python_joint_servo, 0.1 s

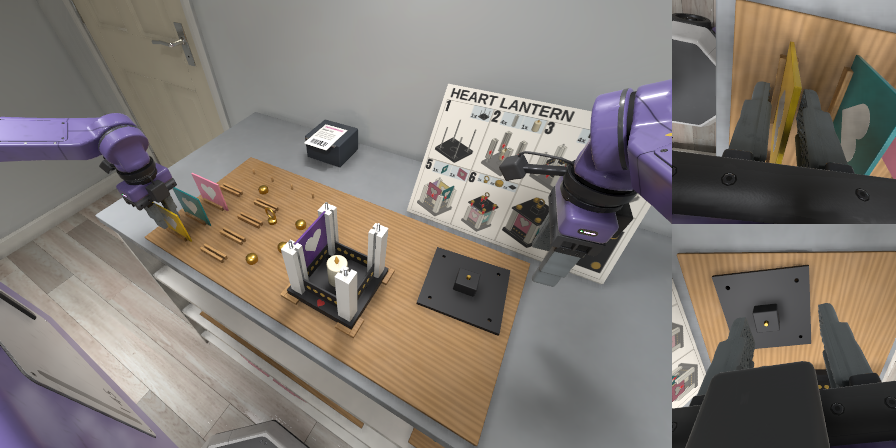R joints 112 53 62 83 74 99 -106, 567 -346 192, 0 0 -100, -98 -19 0, 55. L joints 76 89 85 122 54 88 100, 385 377 61, 0 0 -100, 100 2 0, 24. Torso joints 782. Base. Camera 173 -265 580, 55 41 -73, 55 -83 -5
right.servo_j([1.962, 0.932, 1.082, 1.450, 1.293, 1.727, -1.848])
right.gripper.move(0.055)
left.servo_j([1.325, 1.547, 1.487, 2.125, 0.939, 1.541, 1.740])
left.gripper.move(0.024)
torso.move(0.782)
base.move(0.000, 0.000, 0.000)

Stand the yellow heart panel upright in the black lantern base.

left.servo_j([1.315, 1.540, 1.476, 2.118, 0.936, 1.514, 1.754])
